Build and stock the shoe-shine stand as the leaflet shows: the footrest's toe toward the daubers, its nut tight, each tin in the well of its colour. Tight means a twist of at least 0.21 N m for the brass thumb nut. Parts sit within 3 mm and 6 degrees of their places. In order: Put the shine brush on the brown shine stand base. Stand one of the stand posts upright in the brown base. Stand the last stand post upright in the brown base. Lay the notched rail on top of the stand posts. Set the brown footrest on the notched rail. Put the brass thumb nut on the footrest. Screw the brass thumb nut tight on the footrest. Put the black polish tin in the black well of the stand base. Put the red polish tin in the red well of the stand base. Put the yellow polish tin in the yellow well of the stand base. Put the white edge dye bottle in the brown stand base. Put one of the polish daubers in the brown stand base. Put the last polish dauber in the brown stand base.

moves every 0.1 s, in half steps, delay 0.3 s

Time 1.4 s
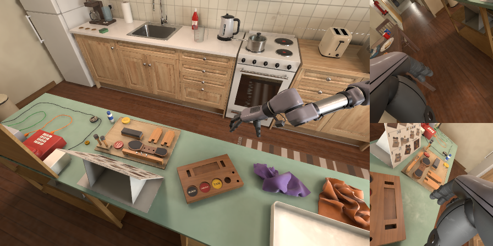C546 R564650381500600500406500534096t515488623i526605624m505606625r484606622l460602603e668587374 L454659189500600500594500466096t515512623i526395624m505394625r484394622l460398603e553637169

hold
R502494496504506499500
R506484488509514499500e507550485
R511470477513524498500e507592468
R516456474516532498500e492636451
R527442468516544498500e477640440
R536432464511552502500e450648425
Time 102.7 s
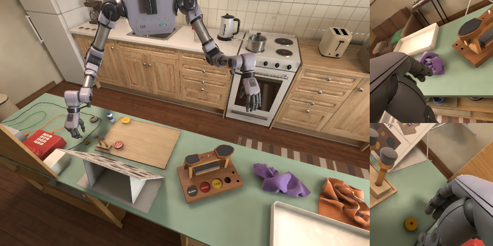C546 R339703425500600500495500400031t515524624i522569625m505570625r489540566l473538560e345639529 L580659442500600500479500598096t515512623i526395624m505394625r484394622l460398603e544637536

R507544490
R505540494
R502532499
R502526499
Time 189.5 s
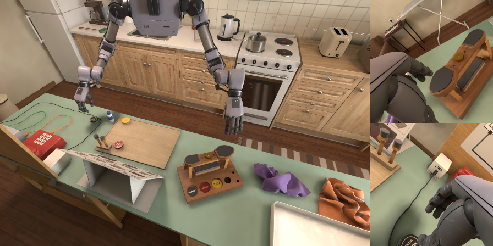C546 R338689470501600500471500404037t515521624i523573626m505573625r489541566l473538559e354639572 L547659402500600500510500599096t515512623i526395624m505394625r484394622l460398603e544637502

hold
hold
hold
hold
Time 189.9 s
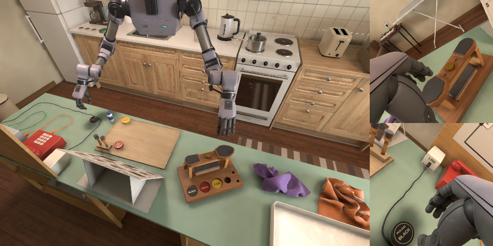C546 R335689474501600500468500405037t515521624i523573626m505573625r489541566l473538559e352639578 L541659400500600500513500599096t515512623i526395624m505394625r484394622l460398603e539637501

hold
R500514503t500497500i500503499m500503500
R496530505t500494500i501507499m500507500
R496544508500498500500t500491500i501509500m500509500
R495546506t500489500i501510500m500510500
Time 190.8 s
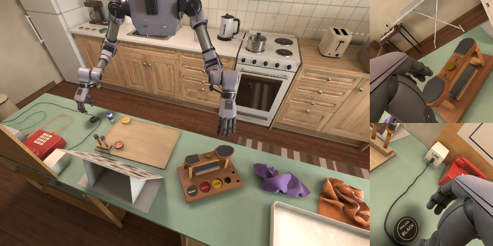C546 R334698475501600500469500405059t515510624i524584625m505584625r489541566l473538559e357642578 L541659400500600500513500599096t515512623i526395624m505394625r484394622l460398603e539637501

hold
hold
hold
R503516493
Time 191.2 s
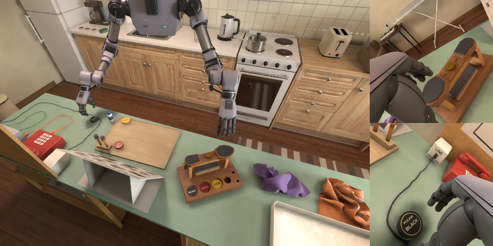C546 R333702476500600500470500405068t515506624i524588625m505588625r489541566l473538559e358642578 L541659400500600500513500599096t515512623i526395624m505394625r484394622l460398603e539637501

R505532486
R508544480
R507546483
R505546486
R504542492
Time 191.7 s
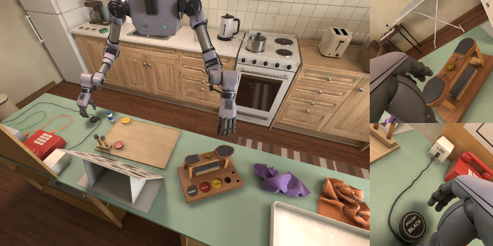C546 R334706474500600500470500405068t515506624i524588625m505588625r489541566l473538559e360644576 L541659400500600500513500599096t515512623i526395624m505394625r484394622l460398603e539637501

R502534496
R502528499
R500516500
hold
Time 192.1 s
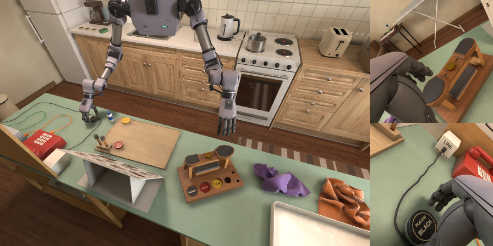C546 R335716471500600500470500405068t515506624i524588625m505588625r489541566l473538559e367648569 L541659400500600500513500599096t515512623i526395624m505394625r484394622l460398603e539637501

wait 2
Rt500505500i500495500m500497500
Rt500507500i499493500m500495500
Rm500495500
Rt500505500i499494500m500495500
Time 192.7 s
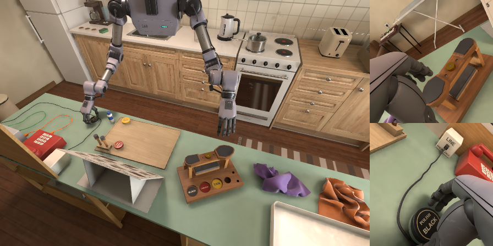C546 R335718471500600500470500405068t515506624i524588625m505588625r489541566l473538559e368649569 L541659400500600500513500599096t515512623i526395624m505394625r484394622l460398603e539637501

Rt500504500i500495500m500495500
Rt500504500i500495500m500495500
Rt501499500i500501500m500495500
Rt501501500i500500501m500500501
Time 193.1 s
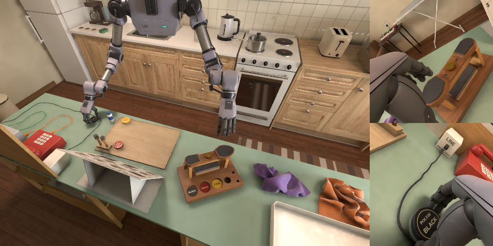C546 R335718471500600500470500405054t515513624i523580625m505582625r489541566l473538559e368649569 L541659400500600500513500599096t515512623i526395624m505394625r484394622l460398603e539637501

Rt501509500i500497500m500498500r500500499l500500499
Rt501517498i499492499m500495498r500500497l500500497
Rt501520497i499490498m500491497
Rr500500497l500500498
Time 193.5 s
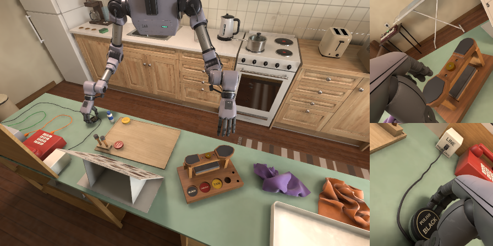C546 R335718471500600500470500405053t515512624i523580625m505579626r489541566l473538559e368649569 L541659400500600500513500599096t515512623i526395624m505394625r484394622l460398603e539637501

Rt501519497i499489499m500490498r500500497l500500498
Rl500500498
Rr500500497l500500498
hold
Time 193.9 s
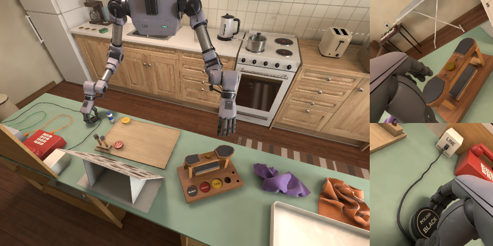C546 R335718471500600500470500405049t515515624i523579625m505578625r489541561l473538556e368649569 L541659400500600500513500599096t515512623i526395624m505394625r484394622l460398603e539637501

Rr500501497l500501498
hold
R500488500
R500468500r500501499l500501498
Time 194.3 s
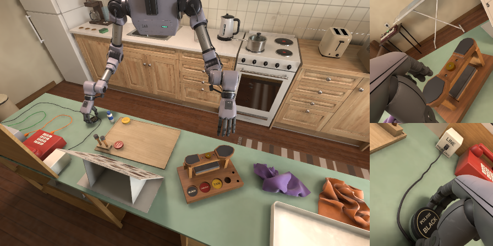C546 R335718471500600500470500405049t515514624i523578625m505578625r488541558l473538553e368649569 L541659400500600500513500599096t515512623i526395624m505394625r484394622l460398603e539637501

R497444492500490500500
R494422482500476500500
R492406469500462500500
R489396458502448499500
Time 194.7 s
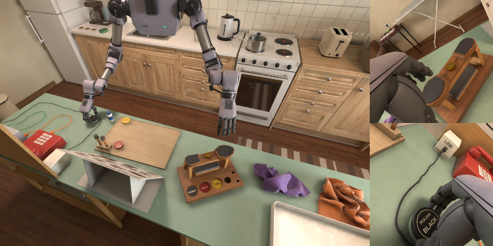C546 R335713471500600499471500404049t515514624i523578626m505578625r488542556l472539551e367648570 L541659400500600500513500599096t515512623i526395624m505394625r484394622l460398603e539637501

R489386451502438499500
R488384449500438500500
R489380451500436500500
R489382451500436497500
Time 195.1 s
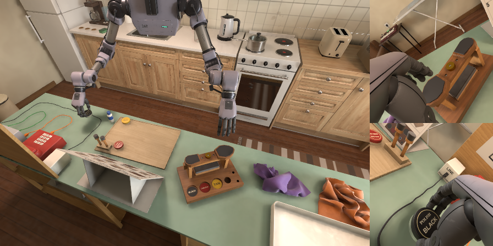C546 R333691463500600500505500400049t514514624i523578626m505578625r488542556l472539551e349639566 L541659400500600500513500599096t515512623i526395624m505394625r484394622l460398603e539637501

R489386451500438497500
R489390451499440498500
R490398455500444500500
R489408461502450499500
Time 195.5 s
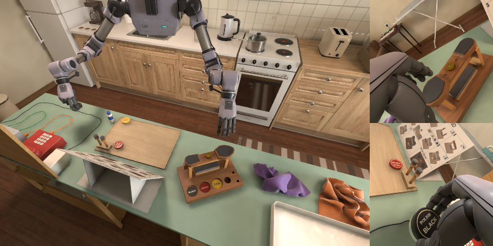C546 R331670454500600500544500410049t514514624i523578626m505578625r488542556l472539551e338630556 L541659400500600500513500599096t515512623i526395624m505394625r484394622l460398603e539637501

R493418466502456499500
R495428469502462499500
R496450478500472500500
R499474488500486500500
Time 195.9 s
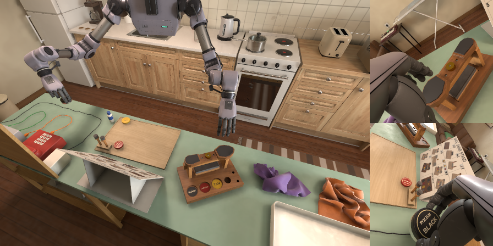C546 R329648445500600500577500436049t514514624i523578626m505578625r488542556l472539551e336621531 L541659400500600500513500599096t515512623i526395624m505394625r484394622l460398603e539637501

hold
hold
hold
B502502503
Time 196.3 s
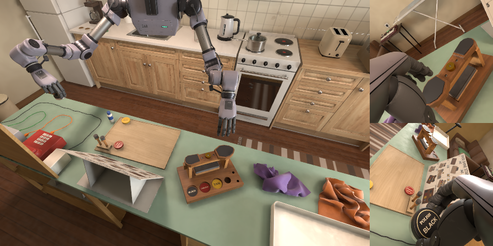C546 R329641442500600500584500446049t514514624i523578626m505578625r488542556l472539551e337618523 L541659400500600500513500599096t515512623i526395624m505394625r484394622l460398603e539637501

B508506511
B517512524
B527519537
B535526550
B542531559
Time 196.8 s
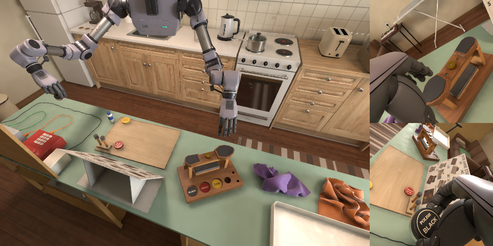C546 R332642438500600500585500447049t514514624i523578626m505578625r488542556l472539551e340618516 L545659400500600500511500599096t515512623i526395624m505394625r484394622l460398603e543637500

B547535567
B550539572
B554542579
B555543579
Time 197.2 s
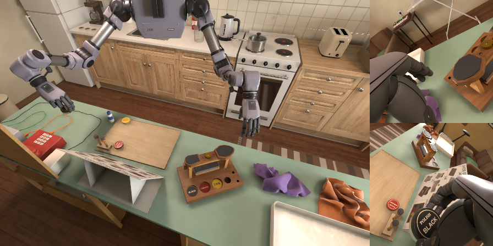C546 R362642405500600500592500461049t514514624i523578626m505578625r488542556l472539551e360618480 L578659399500600500496500600096t515512623i526395624m505394625r484394622l460398603e562637497

B555543579
B552541576
B550539574
B546535567
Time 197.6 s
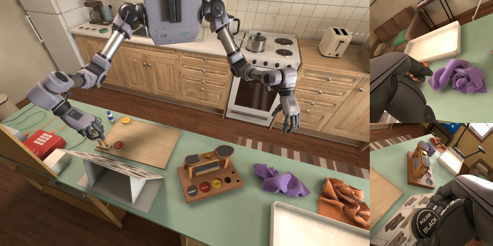C546 R414641364500600500598500482049t514514624i523578626m505578625r488542556l472539551e396618436 L626659406500600500474500596096t515512623i526395624m505394625r484394622l460398603e590637499

B540530557
B533525547
Rt500520497r500501499l500501500 B525519536
B516511524
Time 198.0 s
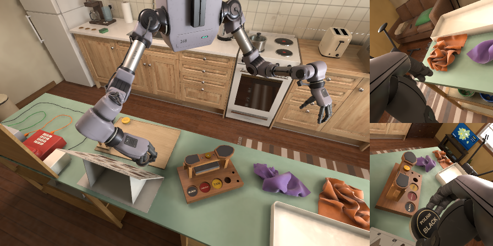C546 R464642340500600500600500501049t514514624i523578626m505578625r488542556l472539551e427618412 L664659421500600499456501590096t515512623i526395624m505394625r484394622l460398603e608637505

B508505511
hold
hold
Rt503520497
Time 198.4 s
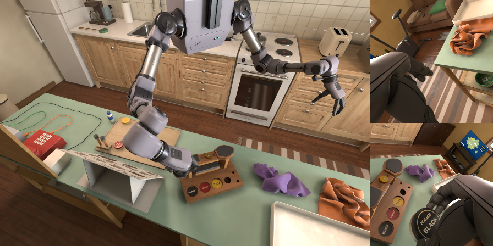C546 R496642330500600500599500512049t513514624i523578626m505578625r488543555l472540551e452618397 L686659434500600500446500584096t515512623i526395624m505394625r484394622l460398603e620637510

hold
hold
R502520503
R506544508
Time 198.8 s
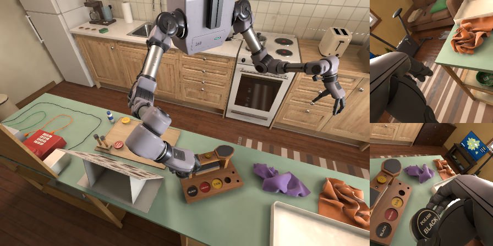C546 R496642330500600500599500512049t513514624i523578626m505578625r488543555l472540551e451618397 L686659434500600500446500584096t515512623i526395624m505394625r484394622l460398603e620637510

R512570513
R516582515
R518600519502500499500
R517610520
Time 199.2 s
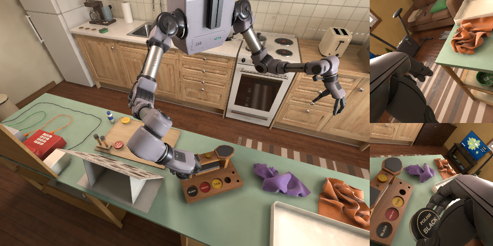C546 R496646331500600500599500512049t514514624i523578626m505578625r488543555l472540551e451620399 L686659434500600500446500584096t515512623i526395624m505394625r484394622l460398603e620637510

R516618523
R518616521
R517608520500500500500
R517600520
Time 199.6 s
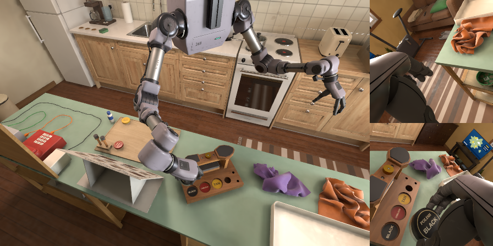C546 R500669335501600501599499512049t514514624i523578626m505578625r488543555l472540551e456630406 L686659434500600500446500584096t515512623i526395624m505394625r484394622l460398603e620637510

R515590517
R513580515
R511566512500500500500
R510556510
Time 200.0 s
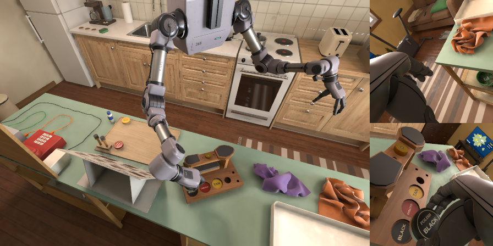C546 R504691339501600502599499512049t514514624i523578626m505578625r488543555l472540551e463635410 L686659434500600500446500584096t515512623i526395624m505394625r484394622l460398603e620637510

R506544505
R501534502
R500520500
hold
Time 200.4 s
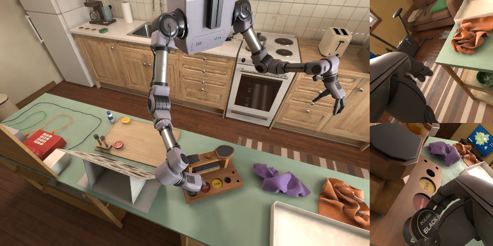C546 R506704342501600502599499512049t514514624i523578626m505578625r488543555l472540551e467636411 L686659434500600500446500584096t515512623i526395624m505394625r484394622l460398603e620637510

hold
hold
hold
hold
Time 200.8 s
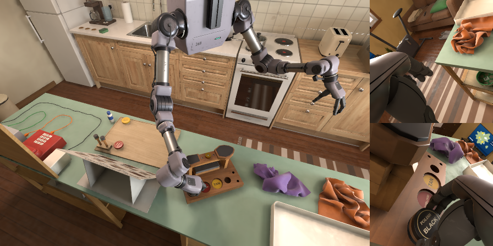C546 R506708342501600502599499512049t514514624i523578626m505578625r488543555l472540551e469636410 L686659434500600500446500584096t515512623i526395624m505394625r484394622l460398603e620637510

Rt503520497
R498498501
hold
hold
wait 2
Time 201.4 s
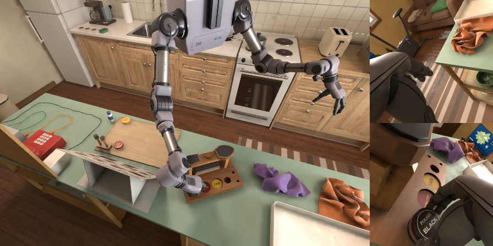C546 R506708342501600502599499512049t515514624i523578626m505578625r488543555l472540551e469636410 L686659434500600500446500584096t515512623i526395624m505394625r484394622l460398603e620637510

R500502497
R500504497
R500506497
R500508500
R500510500
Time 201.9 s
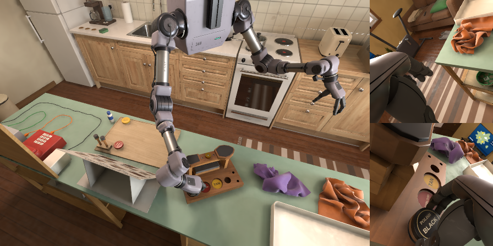C546 R506709342501600502599499512049t515514624i523578626m505578625r488543555l472540551e469636410 L686659434500600500446500584096t515512623i526395624m505394625r484394622l460398603e620637510

R500510500
R500512500
R500508500
R500500500
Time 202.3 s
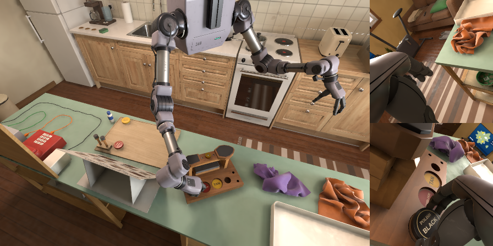C546 R506710342501600502599499512049t515514625i523578626m505578625r488543555l472540551e470635409 L686659434500600500446500584096t515512623i526395624m505394625r484394622l460398603e620637510

hold
Rt500520497
hold
hold
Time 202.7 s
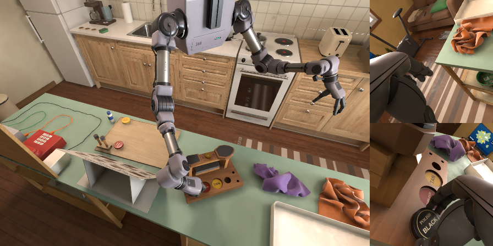C546 R506711341500600502599499512049t515514625i523578626m505578625r488543555l472540551e471635409 L686659434500600500446500584096t515512623i526395624m505394625r484394622l460398603e620637510

hold
Rt501519497i500491499m500492498
R498500501t500509499i500496499m500496499
Rt500499500i500499500m500499500
Ri500501500m500501500
hold
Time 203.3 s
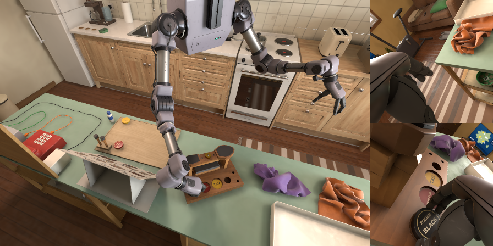C546 R506711342501600502599499512049t515514624i523578626m505578625r488543555l472540551e471635409 L686659434500600500446500584096t515512623i526395624m505394625r484394622l460398603e620637510

Rt501500500i500501500m500501500
Rt500499500i500502500m500501500
Rt500495500i501505500m500505500r500499501l500500501
Rt500494500i501506500m500507500r500498505l500499504
Rt500496500m500505500l500499504
Rr500499505l500499505
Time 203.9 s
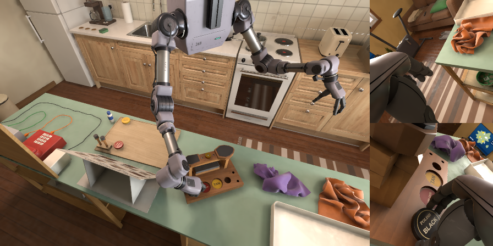C546 R506711342501600502599499512055t515511624i524581626m505580625r488543555l472540551e471635409 L686659434500600500446500584096t515512623i526395624m505394625r484394622l460398603e620637510

R500486500r500499505l500499504
R496462501500502500500t500501500r500499505l500499503
R486436505500506500500l500499502
R474418512500510500500
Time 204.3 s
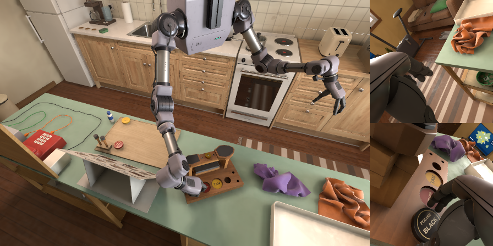C546 R506711342501600502599499512065t515507625i524586626m505586625r489541561l473539556e470635409 L686659434500600500446500584096t515512623i526395624m505394625r484394622l460398603e620637510

R461402518500516500500r500500501
R452396522500520500500
R443404527500524500500l500500501
R438422530499528498500
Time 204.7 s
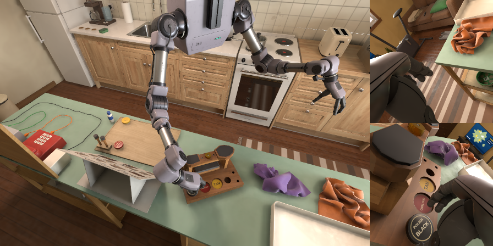C546 R502697343500600501600500507064t515507625i524586626m505586625r489540565l473538559e456638416 L686659434500600500446500584096t515512623i526395624m505394625r484394622l460398603e620637510

R436440531499528498500
R441456528502526499500
R460472519502518499500
R483486510
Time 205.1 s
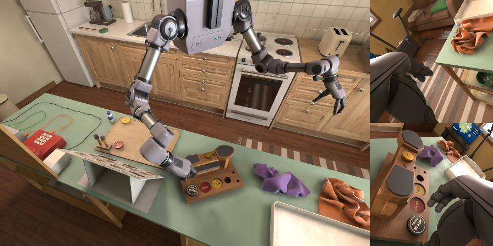C546 R492680348500600500600500491064t515507625i524586626m505586625r489540566l473538560e435632421 L686659434500600500446500584096t515512623i526395624m505394625r484394622l460398603e620637510

hold
hold
hold
B497498497
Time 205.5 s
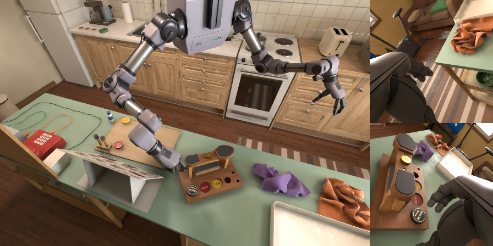C546 R483673352500600500598500478064t515507625i524586626m505586625r489540566l473538560e417619424 L686659434500600500446500584096t515512623i526395624m505394625r484394622l460398603e620637510

B488494489
B475489478
B462484467
B453480459
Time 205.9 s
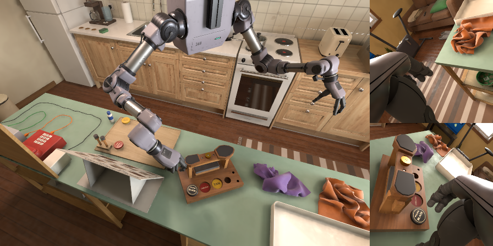C546 R482673352501600500598499478064t515507625i524586626m505586625r489540566l473538560e415619426 L685659433500600500447500585096t515512623i526395624m505394625r484394622l460398603e619637509

B446477452
B442476448
B440475447
B442476449
